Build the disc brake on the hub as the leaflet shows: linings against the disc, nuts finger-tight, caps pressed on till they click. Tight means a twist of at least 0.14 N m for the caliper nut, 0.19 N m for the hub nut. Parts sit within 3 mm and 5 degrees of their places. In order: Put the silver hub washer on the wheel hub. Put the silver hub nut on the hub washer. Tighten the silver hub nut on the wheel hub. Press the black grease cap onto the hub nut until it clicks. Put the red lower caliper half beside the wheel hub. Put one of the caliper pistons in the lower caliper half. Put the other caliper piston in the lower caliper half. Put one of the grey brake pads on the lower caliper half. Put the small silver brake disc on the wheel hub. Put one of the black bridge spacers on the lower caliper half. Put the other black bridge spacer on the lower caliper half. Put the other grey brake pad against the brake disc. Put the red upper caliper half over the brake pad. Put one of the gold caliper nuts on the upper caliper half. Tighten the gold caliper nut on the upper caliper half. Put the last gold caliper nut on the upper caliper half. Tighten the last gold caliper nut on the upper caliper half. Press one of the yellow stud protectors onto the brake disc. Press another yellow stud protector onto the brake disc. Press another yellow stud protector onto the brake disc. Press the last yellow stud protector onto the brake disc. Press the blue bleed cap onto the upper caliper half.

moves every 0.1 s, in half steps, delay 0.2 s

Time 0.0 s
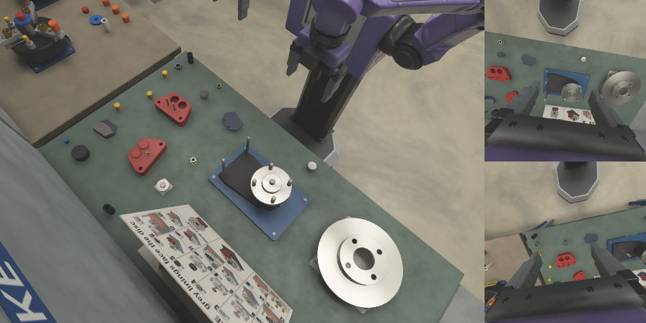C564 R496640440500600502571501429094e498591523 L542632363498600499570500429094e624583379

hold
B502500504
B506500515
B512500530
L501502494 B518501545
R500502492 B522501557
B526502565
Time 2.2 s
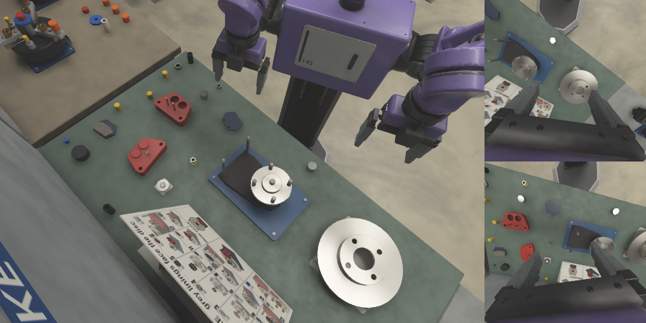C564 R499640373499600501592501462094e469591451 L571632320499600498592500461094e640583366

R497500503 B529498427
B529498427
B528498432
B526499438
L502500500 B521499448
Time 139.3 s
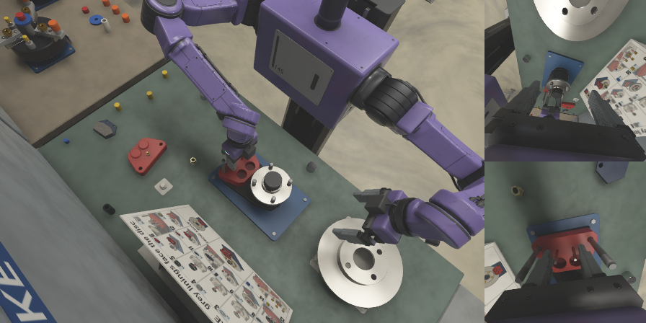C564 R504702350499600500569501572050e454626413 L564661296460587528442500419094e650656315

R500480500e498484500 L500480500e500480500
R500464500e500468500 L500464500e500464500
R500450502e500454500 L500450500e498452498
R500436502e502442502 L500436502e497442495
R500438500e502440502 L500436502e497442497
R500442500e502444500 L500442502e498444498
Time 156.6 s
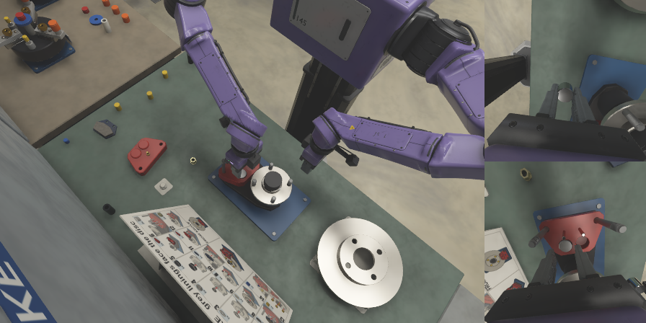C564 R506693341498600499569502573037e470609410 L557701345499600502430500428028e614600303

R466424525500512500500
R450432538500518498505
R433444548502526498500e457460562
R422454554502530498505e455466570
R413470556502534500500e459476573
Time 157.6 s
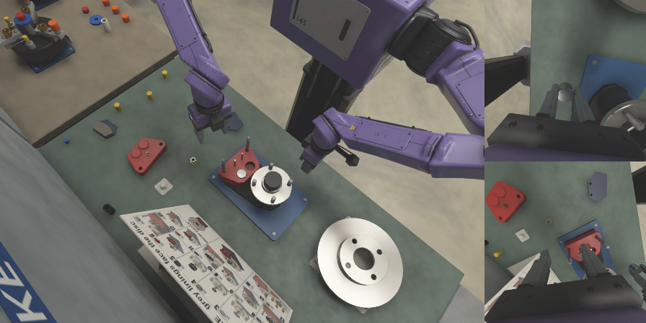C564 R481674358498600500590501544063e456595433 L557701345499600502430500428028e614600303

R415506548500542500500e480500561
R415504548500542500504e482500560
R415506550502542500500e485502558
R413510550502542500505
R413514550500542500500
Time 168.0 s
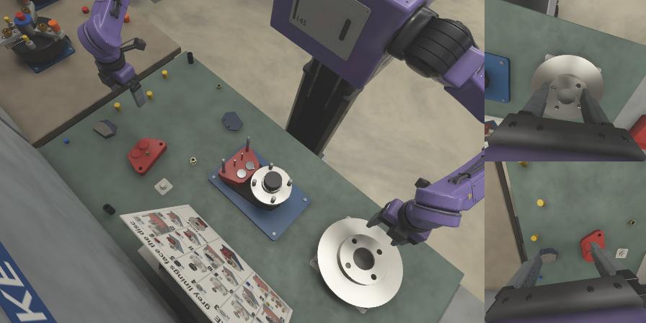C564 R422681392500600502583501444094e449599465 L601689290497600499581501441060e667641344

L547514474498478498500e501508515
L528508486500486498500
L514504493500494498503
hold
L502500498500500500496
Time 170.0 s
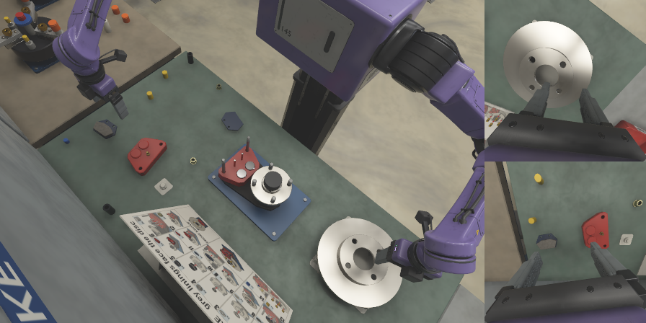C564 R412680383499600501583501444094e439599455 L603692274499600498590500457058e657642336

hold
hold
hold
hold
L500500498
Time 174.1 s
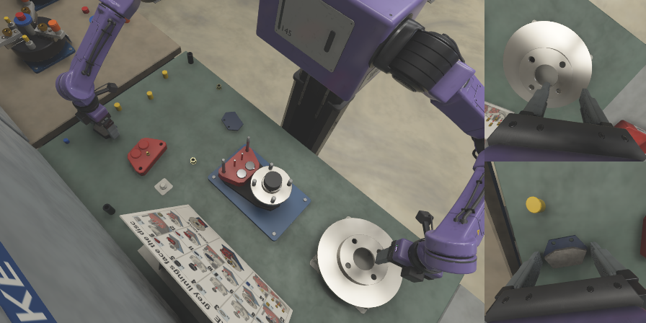C564 R392720387500600502582501443094e439623439 L602692273499600498590500457058e657642336

hold
hold
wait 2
R500502500500500500460
R500502500500500500460
R500502500500500500460
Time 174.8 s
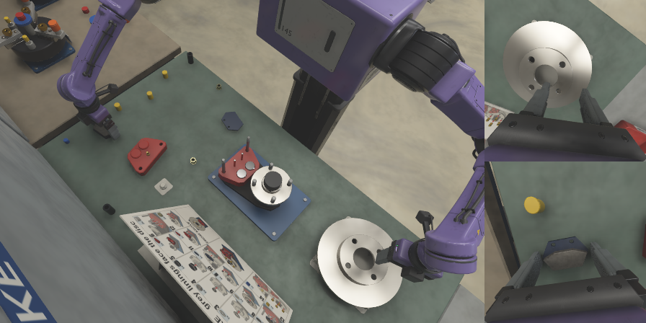C564 R392721387500600502582501443085e440623439 L602692273499600498590500457058e657642336

R500502500500500500490
R500502500500500500490
R500502500500500500490
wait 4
R500498500
R500492502
R500478500
R500464498
R505448497500496500500e493470523
R511434496500494500500e491464529
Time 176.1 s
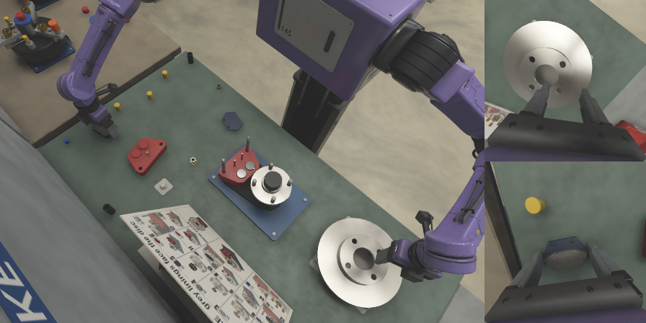C564 R391719387500600502582501443085e439621440 L602692273499600498590500457058e657642336

R525424491500488500500
R536418486500484500500
R550416481500478500500
R560412479500474498500
R571416477500470498500
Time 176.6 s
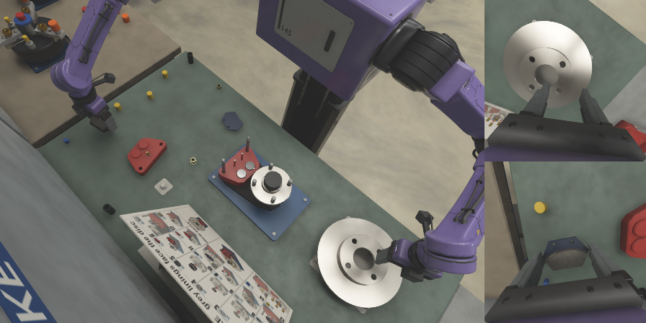C564 R396705385499600502586502449085e438612447 L602692273499600498590500457058e657642336

R580424475500468498500e502462527
R590440476500466498500e503470523
R600456474500464500500e503476515
R608470469500464500500e502480502
R612480466500464500500e502482490
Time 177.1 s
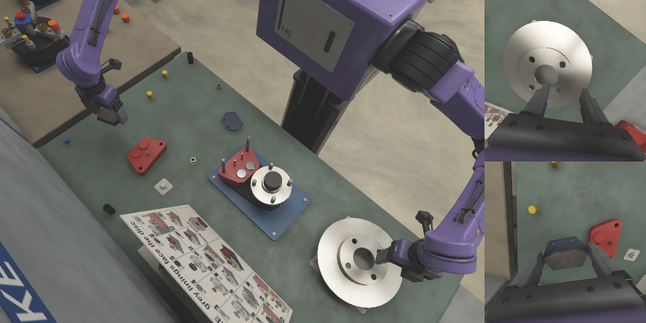C564 R411690381499600501595501469085e438603452 L602692273499600498590500457058e657642336

R615486463500464498500e503486480
R615488465500464498500e502488474
R614488467500464498500e503488470
R614486469500464500500e504486466
R614488469500464500500e505488460
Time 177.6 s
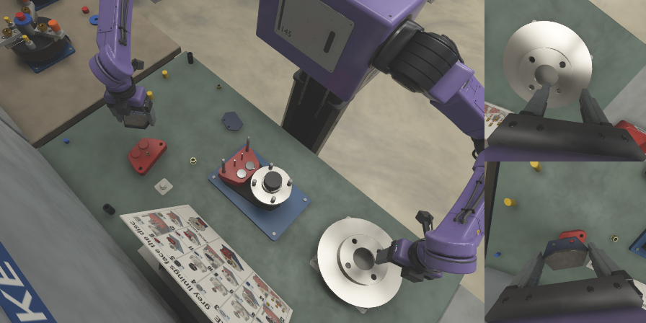C564 R434686373498600501600502495085e438600449 L602692273499600498590500457058e657642336

R614486469500464500500
R614486469500464498500
R614486469500464498500
R614486469500464498500e515490442
R612488468500464500500e517494436
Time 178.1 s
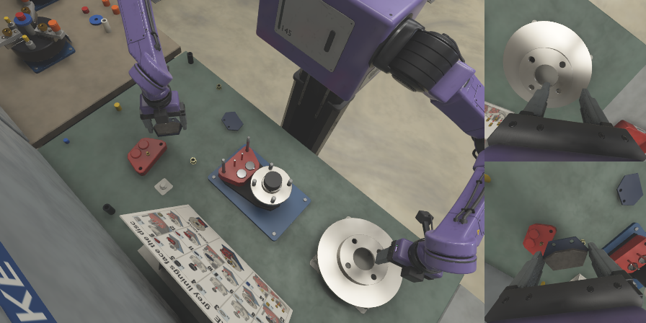C564 R457684366498600501598502520085e440597439 L602692273499600498590500457058e657642336

R612488468500464500500e522496433
R610488466498464500500e524494430
R609492465498464498500e529496427
R605492465498466498500e533498428
R596496467500470498500e535502430
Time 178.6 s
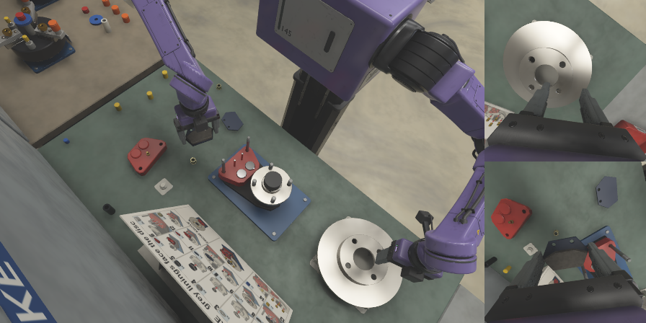C564 R480681359498600501589502545085e445595425 L602692273499600498590500457058e657642336

R588496467500472500500e536506434
R577500467500474500500
R571504467498476500500
R562508471498480500500
R553506473498482500500
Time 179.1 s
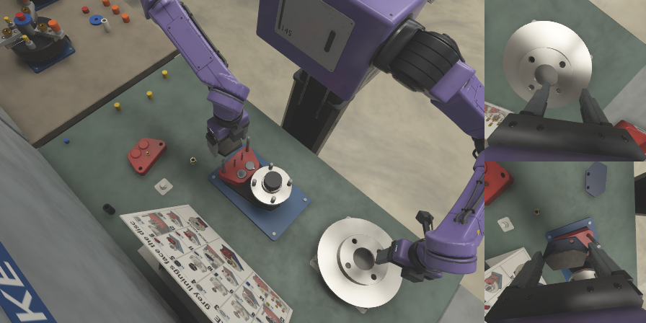C564 R499681352498600501577501563085e452596410 L602692273499600498590500457058e657642336

R538502478500486500500
R526500485
hold
hold
R502498500
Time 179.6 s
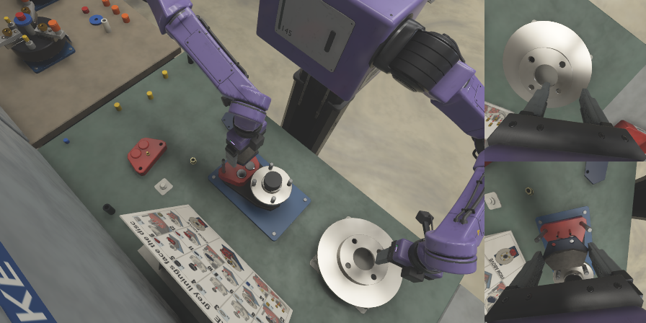C564 R508682346498600501570501571085e457597404 L602692273499600498590500457058e657642336

Re495508503
hold
hold
hold
hold
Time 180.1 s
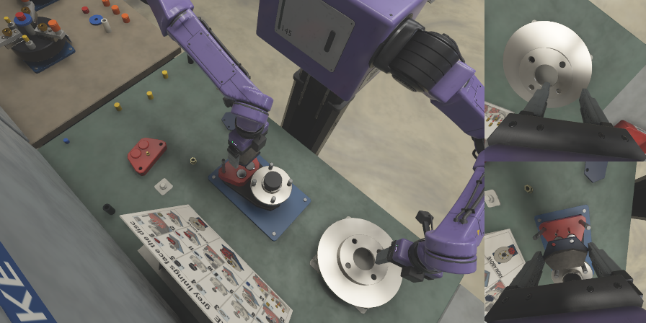C564 R508682346498600500570501571085e457598404 L602692273499600498590500457058e657642336

R500502500
R500504500
R500510500
R498516500498498500500
R498526502
R498532502
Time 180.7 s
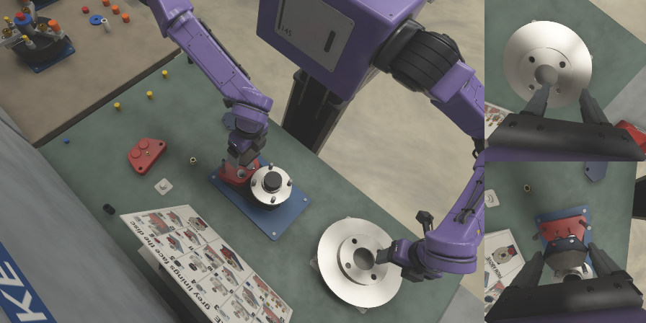C564 R508683346498600500570501571085e457599404 L602692273499600498590500457058e657642336

R498534502
R500532502
R500528500
R500524500
R500518500
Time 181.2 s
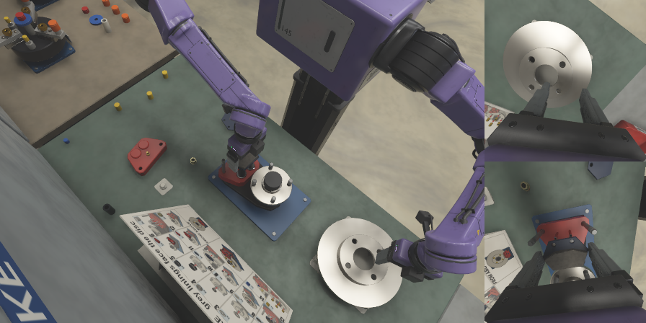C564 R508690346498600500570501572085e457602403 L602692273499600498590500457058e657642336

R500512500
hold
hold
hold
R500500502
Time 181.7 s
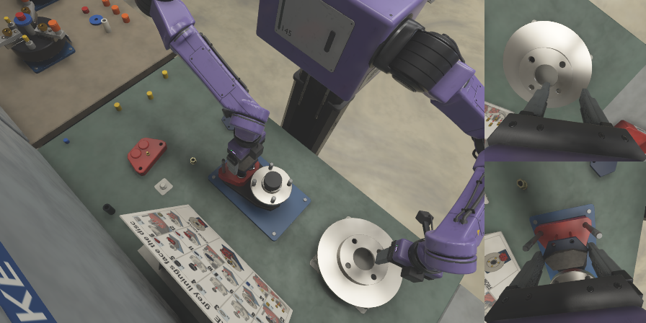C564 R508693346498600500569501572085e457604402 L602692273499600498590500457058e657642336

R500502502
R500504502
R500506500e498512502
R500510500
R500512500
R500512500
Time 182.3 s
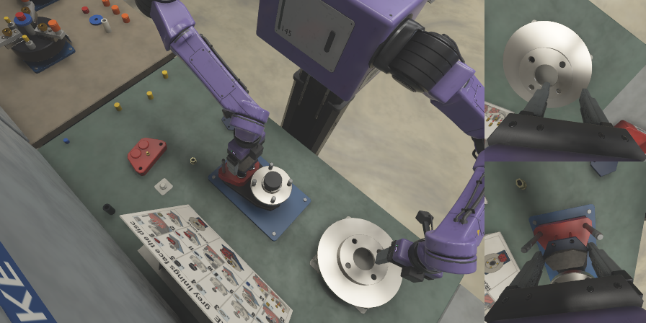C564 R508695346498600500570501572085e457605402 L602692273499600498590500457058e657642336

R500512500
R500512500
R500510500
hold
R500504500
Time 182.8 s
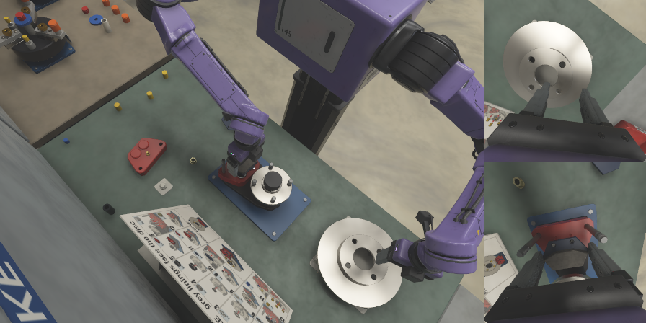C564 R508697346498600500570501572085e458607402 L602692273499600498590500457058e657642336

hold
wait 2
R500500500
R502502500
R502508500
R502514500
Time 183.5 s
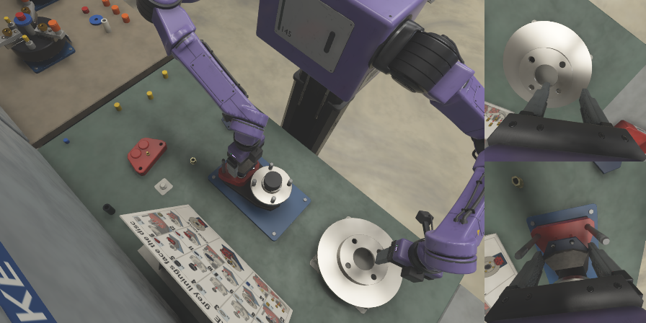C564 R508698346498600500570501572085e458607401 L602692273499600498590500457058e657642336

R502518500
R502522500
R502522500
R500522500
R500518500
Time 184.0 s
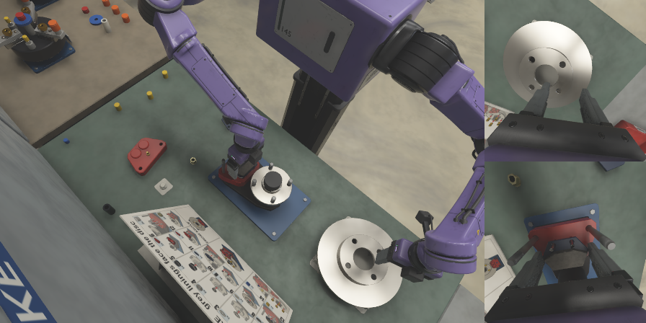C564 R508702346498600500569502572085e458610401 L602692273499600498590500457058e657642336

R500514500
R500508500
R500506500
hold
hold
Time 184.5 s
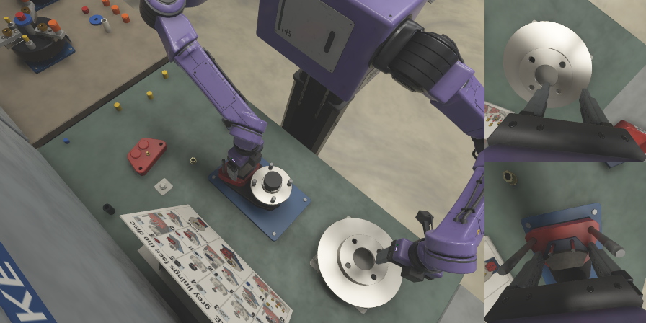C564 R508704346498600500570501572085e459611400 L602692273499600498590500457058e657642336

R500508500500500500514
Re497512503
hold
hold
R498498502
R500494502
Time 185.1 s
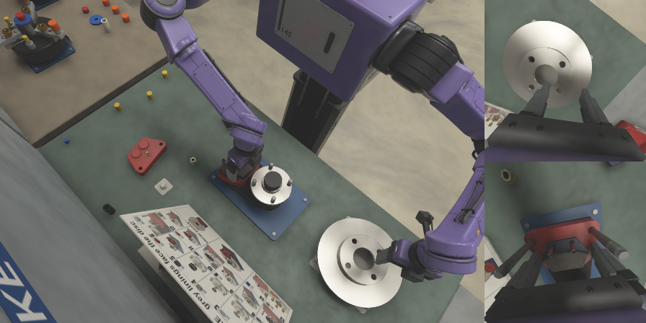C564 R508705346498600500569501572094e458612401 L602692273499600498590500457058e657643336

R500486500
R498478500
R498464500
R498450502
R498436502e491462512
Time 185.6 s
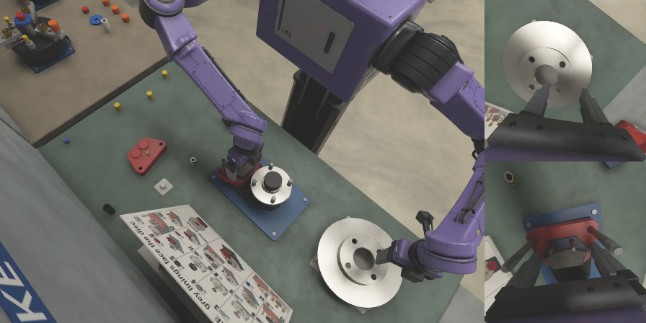C564 R508702346498600499569502572094e458610401 L602692273499600498590500457058e657643336

R498424500e491458514
R500414500e493454515
R502408500e494448515
R500410500e496448516
R500420498e499454514
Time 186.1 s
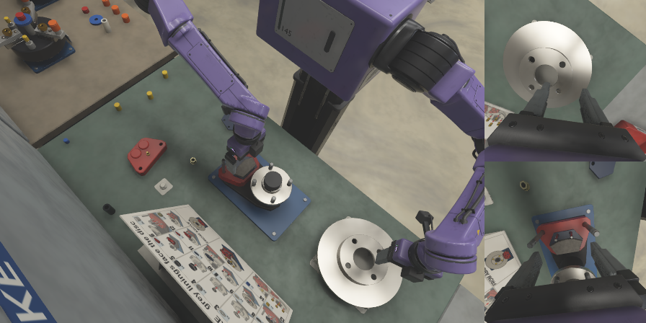C564 R507686346498600499570502572094e456601404 L602692273499600498590500457058e657642336

R500440500
R500458500
R500474500
hold
R500494500
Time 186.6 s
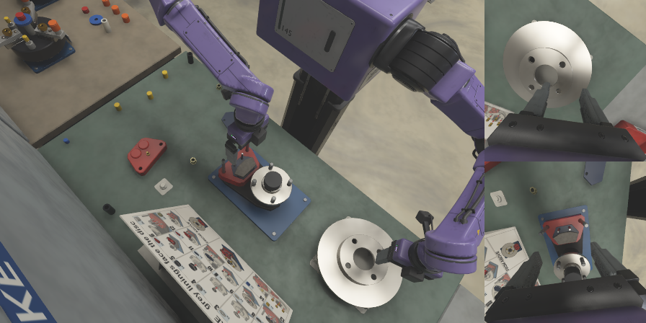C564 R508674346498600499570502572094e456593406 L602692273499600498590500457058e657642336

hold
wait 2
L498498500
L497498497 B498500500
L493498494 B495500500
L490500491 B493500500
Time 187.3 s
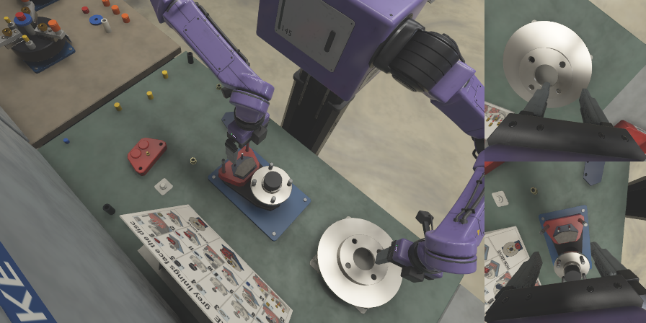C564 R508673346498600500570501572094e457593406 L602692273499600498590500457058e657642336

L487500487 B491500500
L482500481 B489500500
L478498479 B488500500
L477498476e487490468 B487500500
L475500476 B486500500
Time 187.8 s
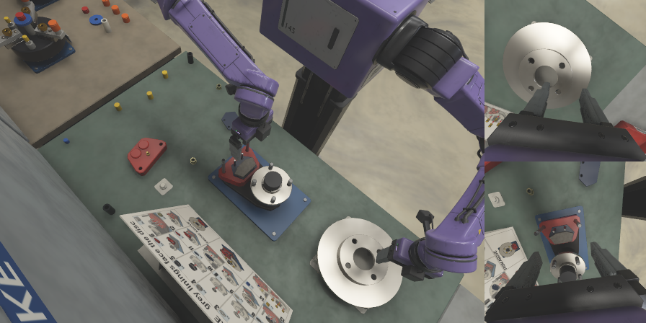C564 R511673350498600500570501572094e460593410 L602692273499600498590500457058e659640335

L473500473 B485500500
L473498473 B484500500
L472498471 B484500501
L471498473 B484500501
R500500500 L473500473e483476465 B485500500
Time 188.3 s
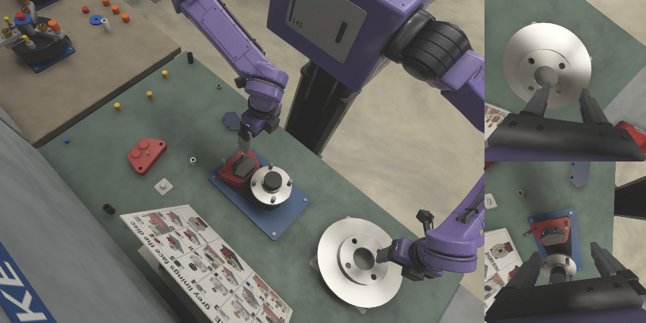C564 R517673355498600500570502572094e466593416 L603692273499600498590500457058e662635333

L475500476e483478467 B487500500
L477500476 B488500500
L480498479 B490500500
L484498482 B492500500
L487498487 B493500500
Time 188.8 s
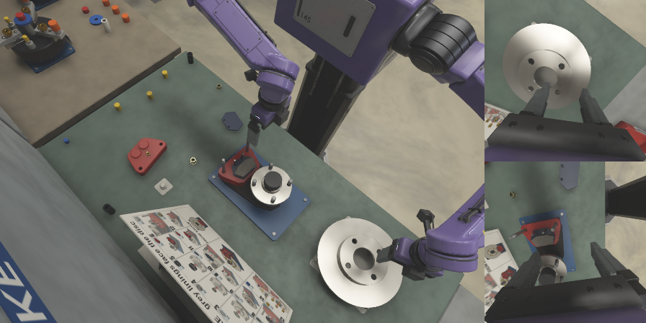C564 R522673360498600500569502572094e471593421 L603692273499600498590500457058e663630331

L490500491 B495500500
hold
hold
hold
hold
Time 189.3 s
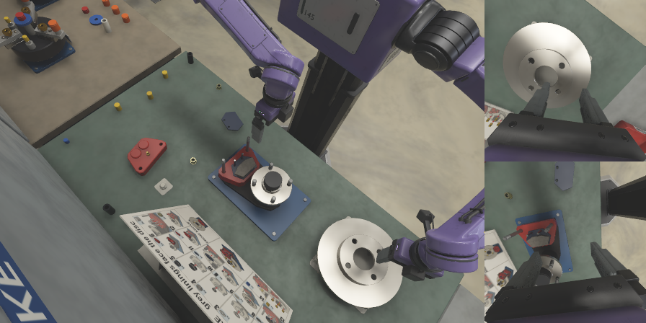C564 R524673362498600499569502572094e473593422 L602692273499600498590500457058e663626330

L500500500
hold
hold
hold
R500500500498498502500
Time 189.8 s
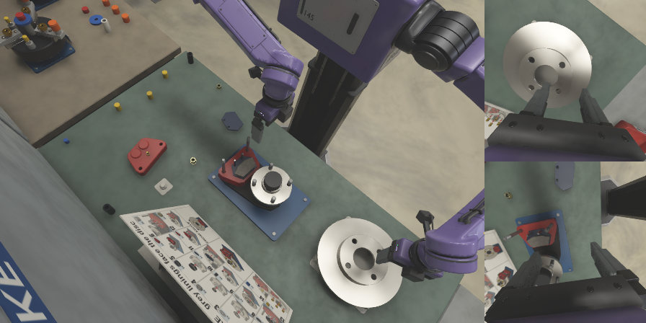C564 R524673362498600499569502572094e472593422 L602692273499600498590500457058e663626330

R500500498493498503497 L500502500e500490498
R500498498486496507500 L500506502
R501498496479492510496 L500510502
R501500494473490512500 L500514502
R502500492466488515496e493490513 L500516502
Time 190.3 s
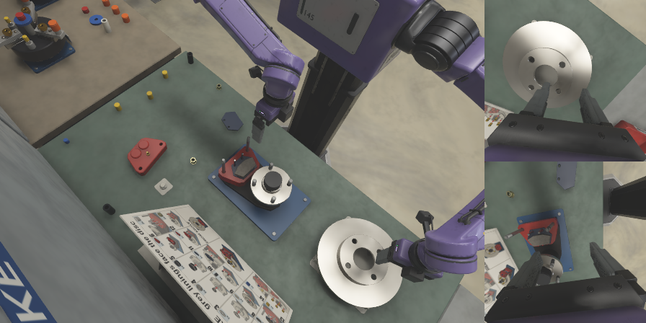C564 R524673362496600495568507573087e472592423 L602693273499600498590500457058e663625329

R504500493463488516500e495492511 L500518502
R504498493461486516496 L498518502e497488495
R504498493461486516500 L498518502e497484493
R502496492461486518497 L498518502
R504498493463486518500 L500520502
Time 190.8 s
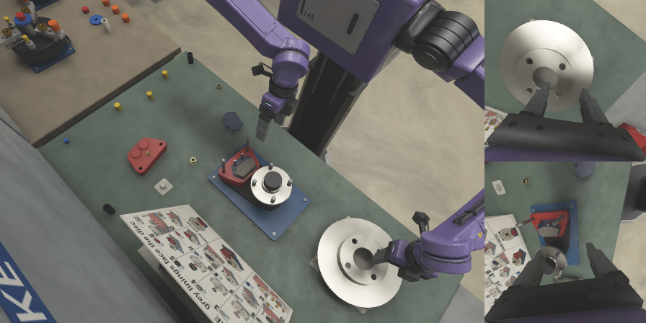C564 R524673360487594470560532574079e471590425 L602696273499600498590500457058e663623328

R504496493463486518496 L500520502
R506496493463486516500 L500520502
R506494493461486516496e499512496 L500520502e494480490
R505494495461486516500e497518493 L498518502e491472488
R505496495461486518497e498522489 L498518502e489468485
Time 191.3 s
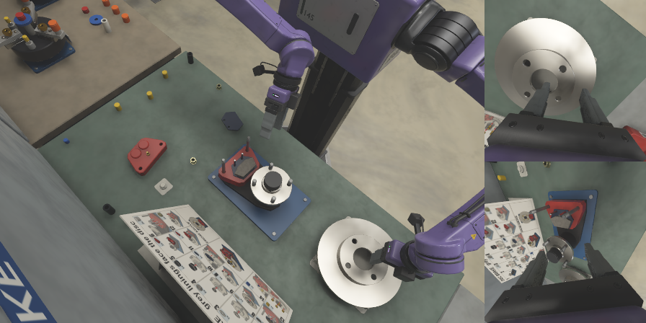C564 R525673358479581445546558567068e472589425 L602700274499600498590500457058e662620327

R507496497461486518500 L498516500e487470487
R507498497461486516495 L500516500
R508500502461486516500 L500514500
R507504504461486516496 L500514500
R506508508461486518500 L498512500
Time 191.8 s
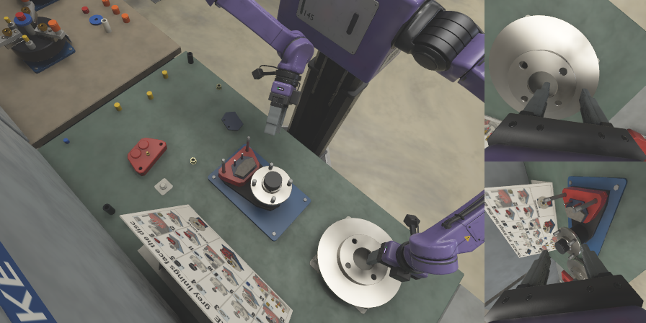C564 R526672357478559423532579552060e472595422 L602704274499600498590500457058e659614324

R506512508461486518496 L498512500
R508514510463486518500 L498512500
R509514512463486516495e516550475 L500514500
R511512515461486516500e526542469 L500514500e489492493
R511512515461486516496e533538464 L500514500
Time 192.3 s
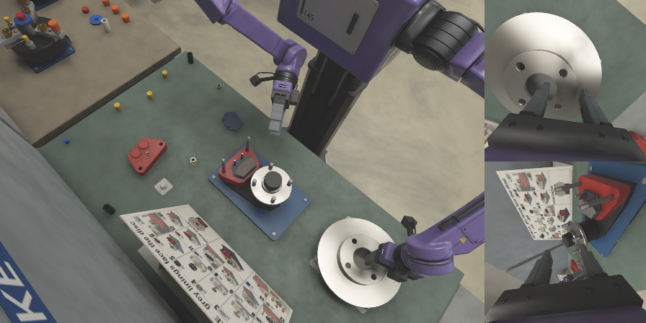C564 R527675359480533408516594530047e473605418 L601707274499600498590500457058e655609321

R511514515463488516500e537540465 L500514500e491498494
R509518516468488515500e535542471 L500514500
R506524518473490512500e535542473 L500512502
R505530522479492510497e530540478 L500510502
R504534519e529534480 L498506500
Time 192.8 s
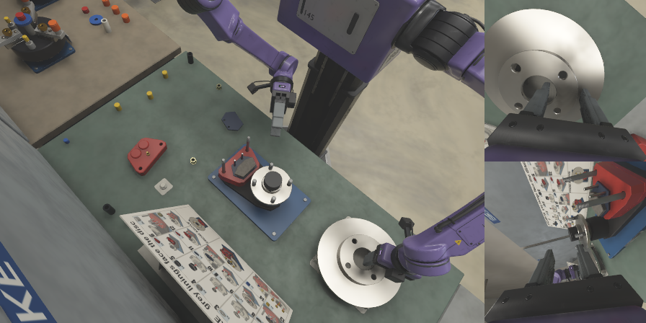C564 R529678362487507401503600506043e480613411 L602710274499600498590500457058e653608320

R502534519493498503500e526530483 L500506500
R501528513e522520486
R502520509e517512489
R501510504e512506492
hold
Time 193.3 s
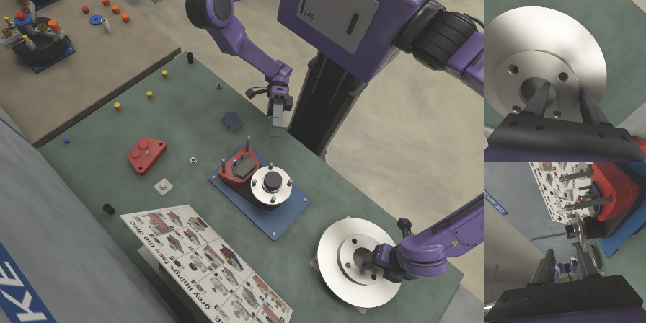C564 R530684365490498401500600498040e485619408 L601711274499600498590500457058e652606319

L500500502
hold
hold
L500500500500500500460
L500500500500500500460
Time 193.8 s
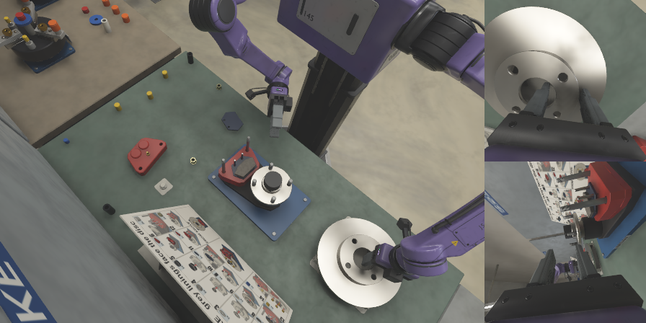C564 R530685366490498401500600498040e486619407 L601711274499600498590500457058e652607319

L500500500500500500460
L498500502500502500490
L498500502500502500490
L500500502500502500490
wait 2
R500500502
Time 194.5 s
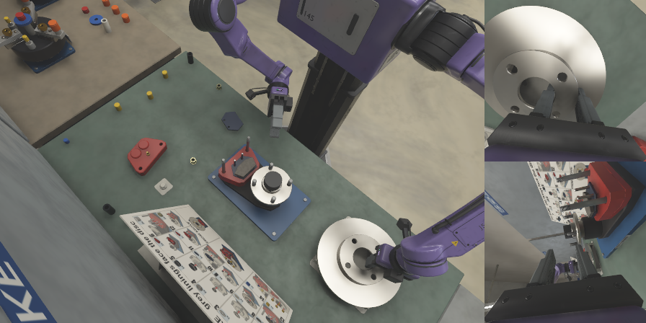C564 R530685366490498401500600498040e486619407 L602711274499600498591500458040e652607319

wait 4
L498498502
hold
L500494502
L500490502
L500486502
L500480500
L500474500
L498470500
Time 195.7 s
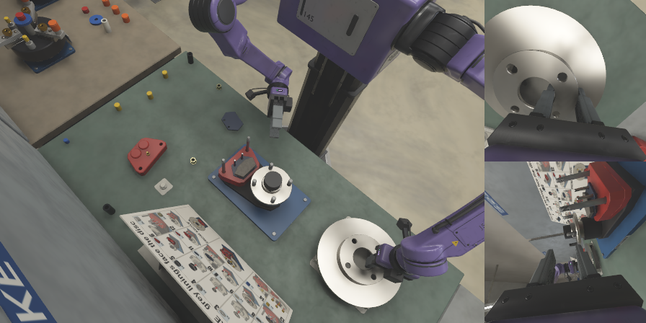C564 R530685365490499401500600499040e486619407 L602711274499600498591500458040e654608320

L496466501
L495464503
L493464503
L491468502
L489472502
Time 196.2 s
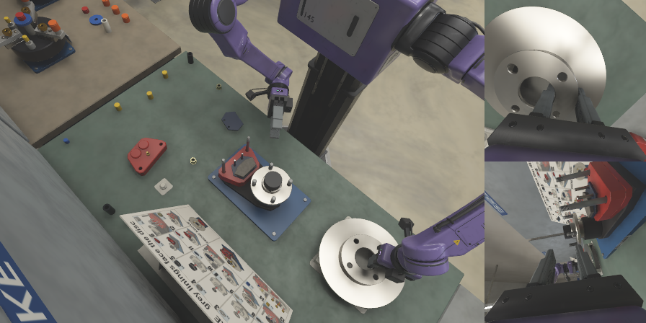C564 R530685365490499401500600499040e486619407 L603709273502600497590497457040e656609321

L489458502
Le516522512
Le507510506
L491478502e490478491
Le487466487
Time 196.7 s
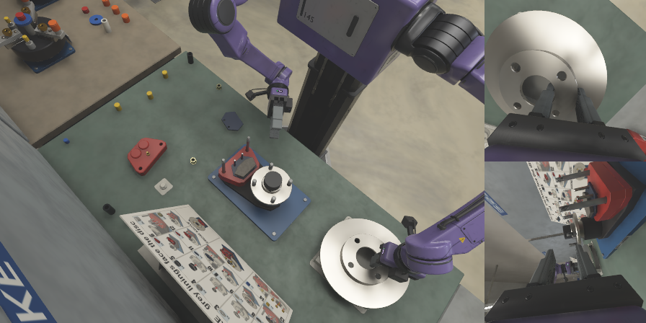C564 R530685365490499401500600499040e486619407 L603705273502600498590497456042e660617325

Le485460484
Le485460484
Le497496497
Le497496497
hold
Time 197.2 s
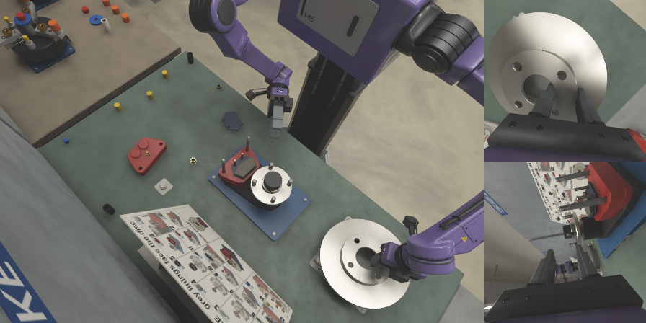C564 R530685365490499401500600499040e486619407 L603705273501600497590498457042e660618325

L491484502
L491486502e481462483
L491490502e480460481
L491492502e479466483
L491494502e483484486
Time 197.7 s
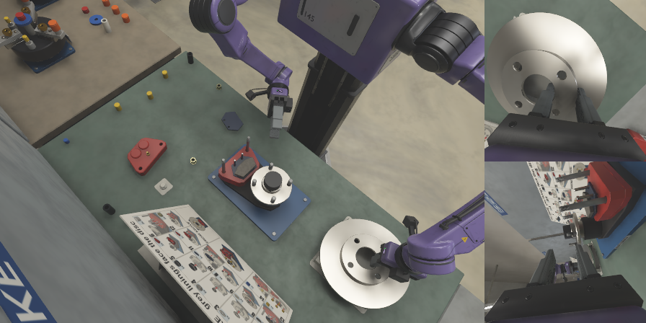C564 R530685365490499401500600499040e486619407 L603706273501600497590498457042e658612323

R499498506 L491496502e484488488
L493494503e488494491
L493496503e490496491
L493496503e493500494
L493496503e493500494
